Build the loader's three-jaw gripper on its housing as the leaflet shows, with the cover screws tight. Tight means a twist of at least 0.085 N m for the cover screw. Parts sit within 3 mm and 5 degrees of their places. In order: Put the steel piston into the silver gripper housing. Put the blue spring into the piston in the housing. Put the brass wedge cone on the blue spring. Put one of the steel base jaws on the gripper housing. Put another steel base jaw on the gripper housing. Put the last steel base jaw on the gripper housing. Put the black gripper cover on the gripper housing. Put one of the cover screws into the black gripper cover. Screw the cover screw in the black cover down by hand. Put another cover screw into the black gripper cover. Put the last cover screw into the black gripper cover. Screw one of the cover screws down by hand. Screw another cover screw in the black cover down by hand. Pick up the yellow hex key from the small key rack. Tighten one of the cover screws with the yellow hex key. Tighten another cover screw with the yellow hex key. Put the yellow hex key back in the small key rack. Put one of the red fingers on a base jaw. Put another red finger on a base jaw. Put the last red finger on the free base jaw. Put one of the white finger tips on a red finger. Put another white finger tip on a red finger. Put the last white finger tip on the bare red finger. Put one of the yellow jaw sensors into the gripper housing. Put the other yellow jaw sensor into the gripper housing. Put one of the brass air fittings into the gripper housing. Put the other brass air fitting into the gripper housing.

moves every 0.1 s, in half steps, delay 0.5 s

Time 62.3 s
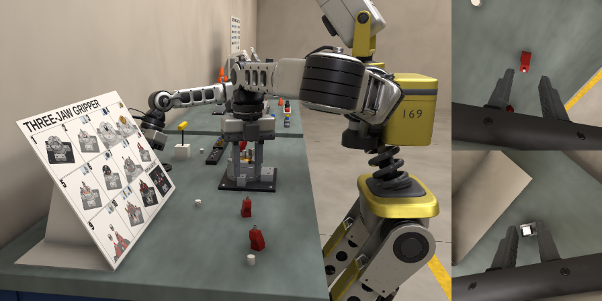C515 R435596535467588467429500570026e520542582 L511577474500600500599500516036e538519407

hold
R500500500500500500476
hold
hold
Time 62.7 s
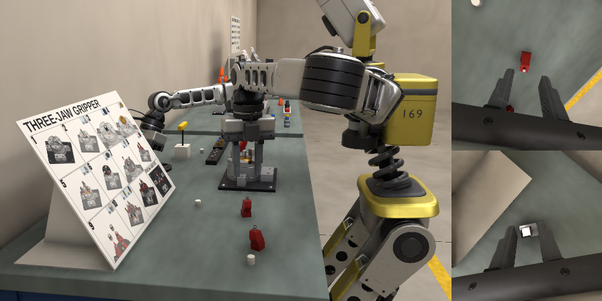C515 R435596535467588467429500570024e519542581 L511577474500600500599500516036e538519407

hold
hold
hold
R505488507
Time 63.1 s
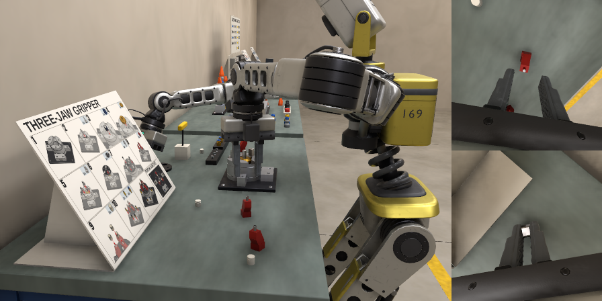C515 R435596535467588467429500570011e519542581 L511577474500600500599500516036e538519407

R512472513
R522450523
R531438527
R540436524498502500500
R548444514498504500500
R558458504500510500500
R569472493500516498500
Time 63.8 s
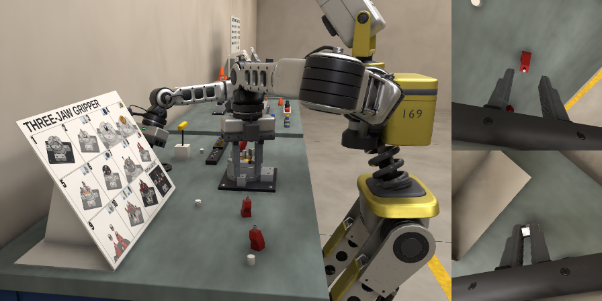C515 R438590537467588467429500571011e520539589 L511577474500600500599500516036e538519407

R572478488500518498500
R570480486500518498500
R573482484500518498500
R575482482500518500500
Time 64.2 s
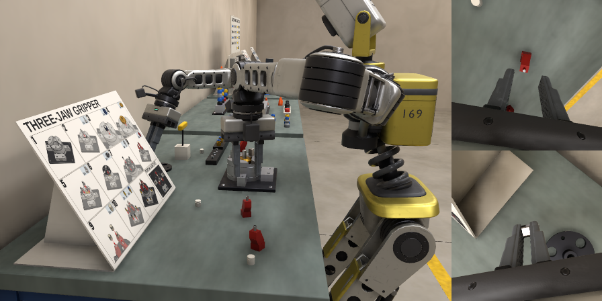C515 R448578541465588468432500573011e523533604 L511577474500600500599500516036e538519407

R575482482500518500500
R573482484498518498500
R573484484500518498500e505472505
R575486484500516498500
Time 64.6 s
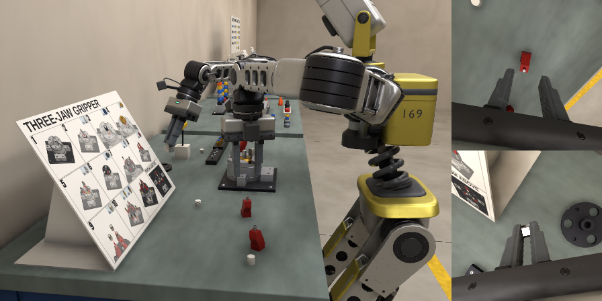C515 R462574538462588473441500581011e526529610 L511577474500600500599500516036e538519407

R577486485500516500500
R576488487500516500500
R576492487
R576500487
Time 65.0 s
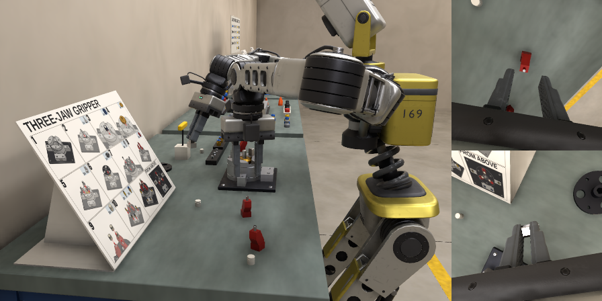C515 R478570535459588478453500588011e528524614 L511577474500600500599500516036e538519407

R576506489500500498500
R573510490e498488489
R565524491
R555538493
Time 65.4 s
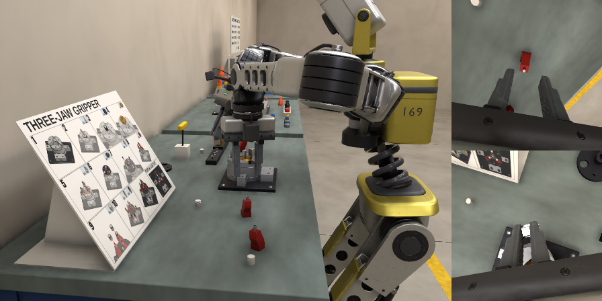C515 R496568532456588483464500593011e529519613 L511577474500600500599500516036e538518407

R531542496
R511536498
R502522500
hold
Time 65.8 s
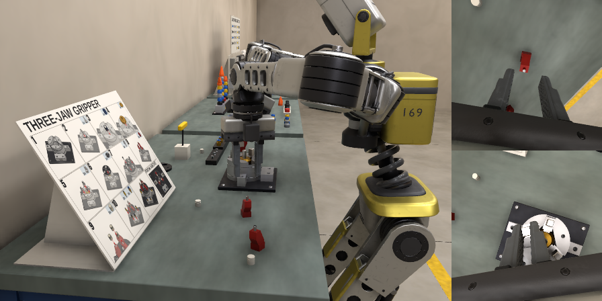C515 R512570530456588483464500593011e528517610 L512577474500600500599500516036e538518407

hold
R500500500
hold
R496504499
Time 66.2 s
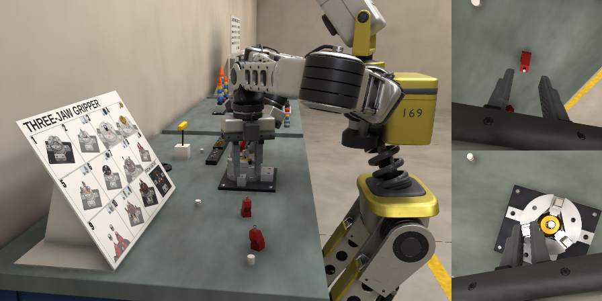C515 R516578529457589483464500593011e527520609 L511576474500600500599500516036e538518407

R494508501
hold
hold
R500500500
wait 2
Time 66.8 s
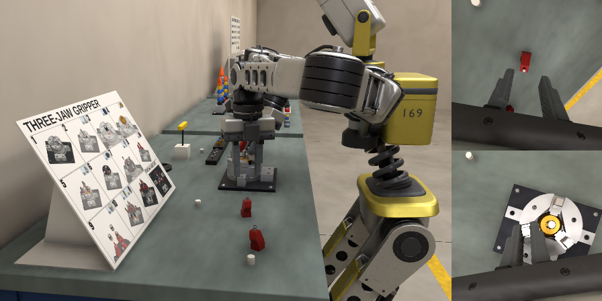C515 R516578529457589483464500593011e526521609 L511577474500600500599500516036e538518407

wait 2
R500502500
R500504498
R500504500
R498506500
R498504500
R498502500
R498502500
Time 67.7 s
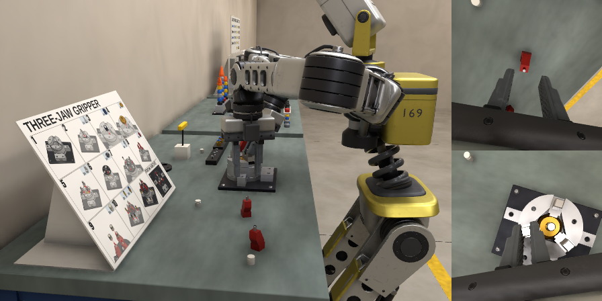C515 R515579529457589483464500593011e526522609 L511577474500600500599500516036e538518407

hold
hold
hold
R498502500
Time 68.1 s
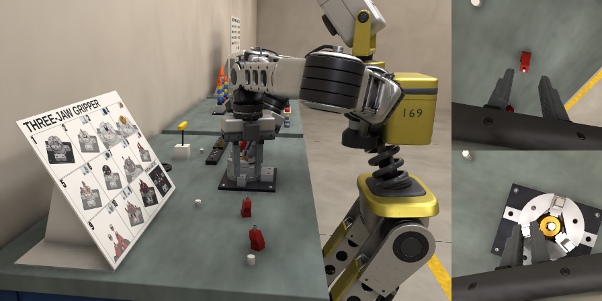C515 R516580529457589483464500593011e526523609 L511577474500600500599500516036e538518407

R498504500
R500506500
R500508500
R500508498
R500508498
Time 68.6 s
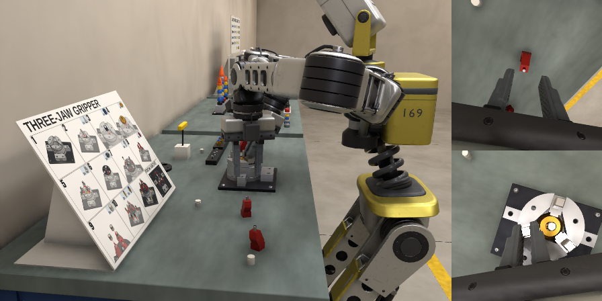C515 R516581529457589483464500593011e526523609 L511577474500600500599500516036e538518407

R500506500
R500504500
hold
hold
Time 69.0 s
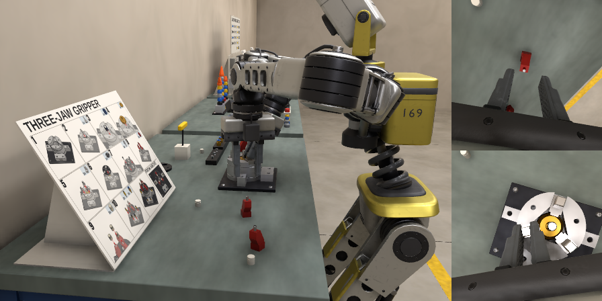C515 R516582529457589483464500593011e526524609 L511577474500600500599500516036e538518407

R500504500500500500514
R500502500500500500507
hold
hold
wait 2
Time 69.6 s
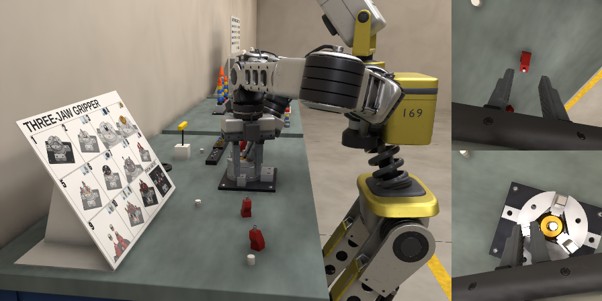C515 R516583529457588483464500593011e526524609 L511577474500600500599500516036e538518407

hold
R500482500
R498462502500500500505
R488444508e511464515
R474438515500504498500e516462520
R456458524499512494500e516478522
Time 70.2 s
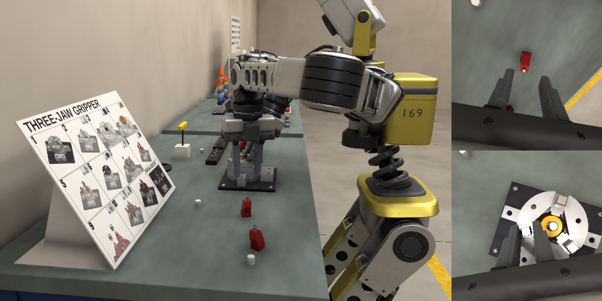C515 R516583529457588483464500593018e526525609 L511577474500600500599500516036e538518407

R443488531500520488505
R431504537501524486500
R427510540503524486504
R424510542503522486500
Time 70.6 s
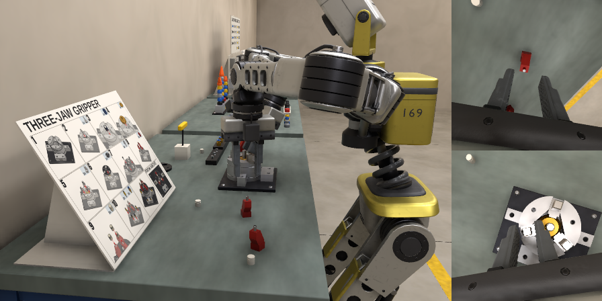C515 R514574530456588483464500593023e528518611 L511576474500600500599500516036e538518407

R424510542502522488504
R424510542500522488500
R426510542500522488504
R429508541502522488500
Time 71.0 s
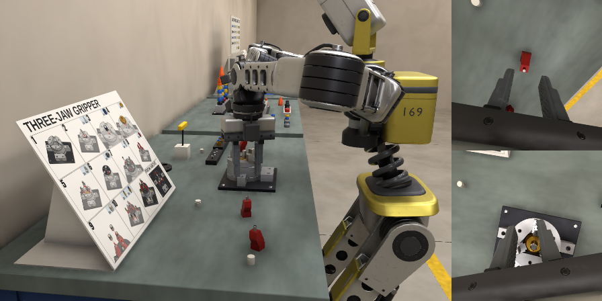C515 R503571536462592488476502597028e530518614 L511577474500600500599500516036e538518407

R429508541502522488504
R427510536502524488500
R428514534502524488500
R430524533502514492500
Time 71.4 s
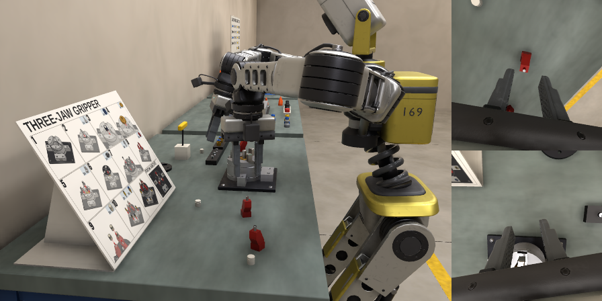C515 R484573546471596496495503600040e529522614 L511577474500600500599500516036e538518407

R430534533
R431544531
R435548530500500502500
R448542524
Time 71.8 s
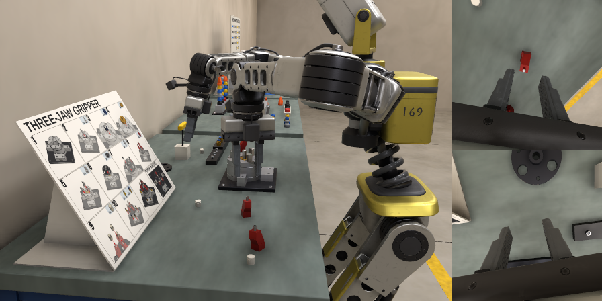C515 R470575554479598501510501599044e527523610 L511577474500600500599500516036e538518407

R464530515
R480516506
hold
hold
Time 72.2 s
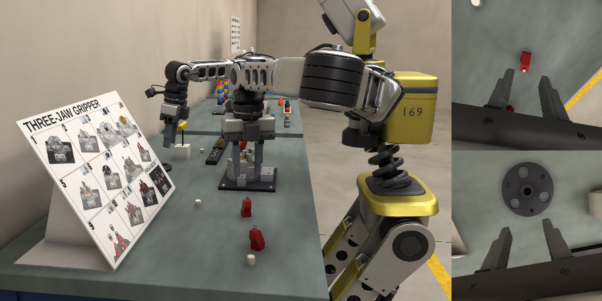C515 R455582561484599503516500599044e523528602 L511576474500600500599500516036e538518407

R500500500
R500502500
R498508500
R496514499500500500503
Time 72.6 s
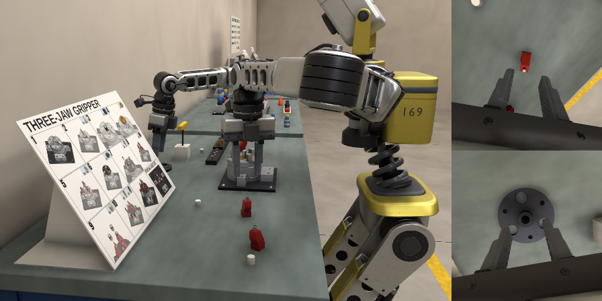C515 R447589565483599503516500599044e521532595 L511577474500600500599500516036e538518407

R495522497
R495526497500500500496
R496528499
R496528499
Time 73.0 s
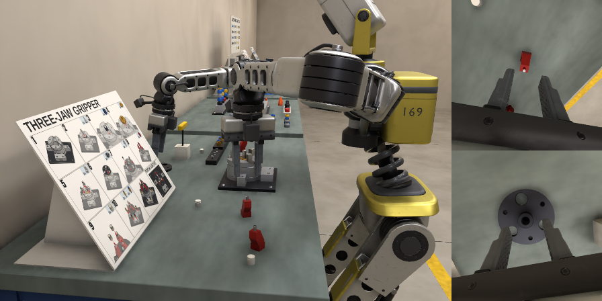C515 R447589565483598503516500599044e521532596 L511577474500600500599500516036e538518407

R496524499
R498516500
hold
R500502502500500500503
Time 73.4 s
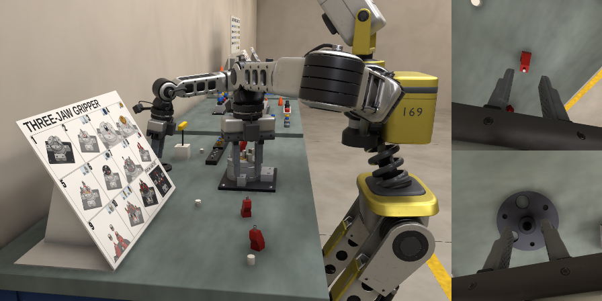C515 R446594564483598503517500599040e521534594 L511577474500600500599500516036e538518407

hold
R500500500500500500495
hold
hold
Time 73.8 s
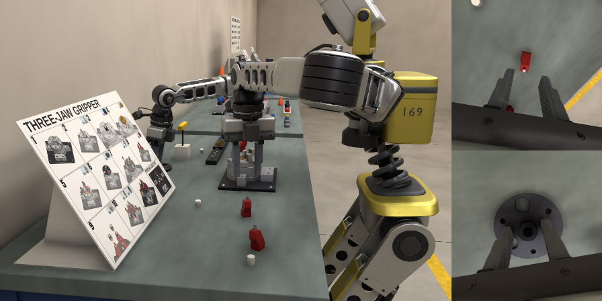C515 R446598564483598503516500599040e520537592 L511577474500600500599500516036e538518407

hold
R500500500500500500462
hold
hold
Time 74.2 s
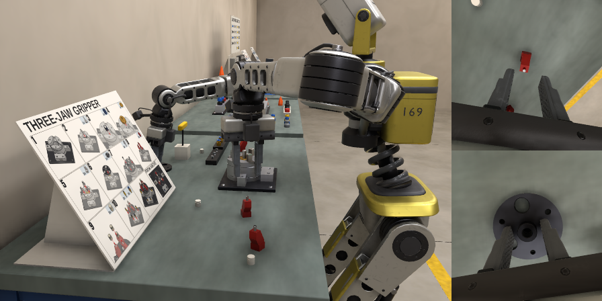C515 R446598564483598503516500599037e520537592 L511577474500600500599500516036e538518407

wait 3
R502486498
R507468495
R511446496
R515432497
R517428495
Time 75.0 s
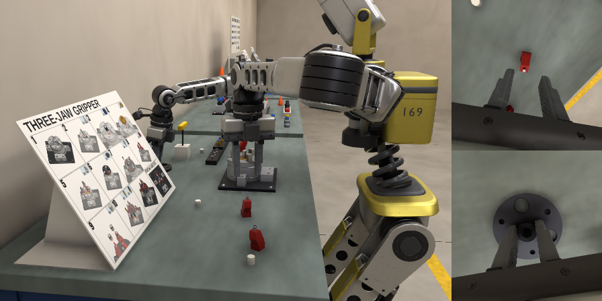C515 R446598564483598503516500599025e520537592 L511577474500600500599500516036e538518407

R518430493
R522430490
R531434488
R546446483
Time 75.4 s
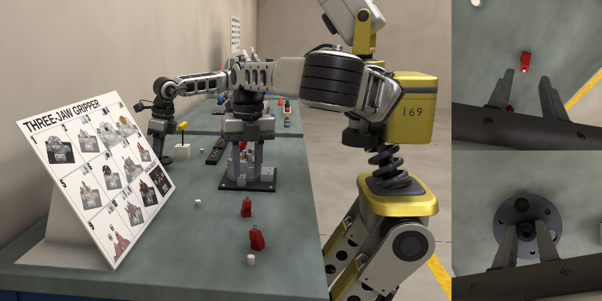C515 R448588563483598503516500599025e521532596 L511577474500600500599500516036e538518407

R557462479
R562480474
R564494474e515486527
R567500473
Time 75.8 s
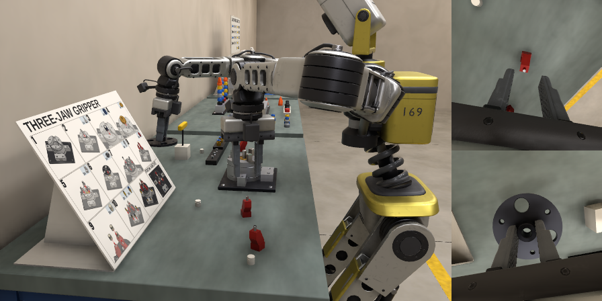C515 R453573561483598503516500599025e523524600 L511577474500600500599500516036e538518407

R569500473
R569498473
R567500473
R567502473500498498500
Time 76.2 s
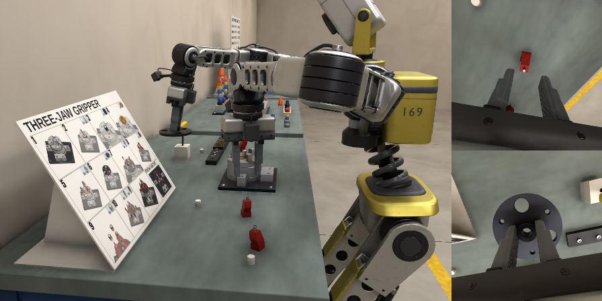C515 R466568556482598503516500599025e526520606 L511577474500600500599500516036e538518407

R569502471
R571502471
R571502473
R568502475
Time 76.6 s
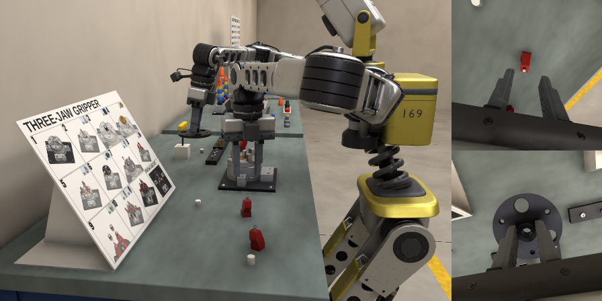C515 R479568551482598503516500599025e527519610 L511576474500600500599500516036e538518407

R566504475498498500500
R565510472
R561518471
R543526478
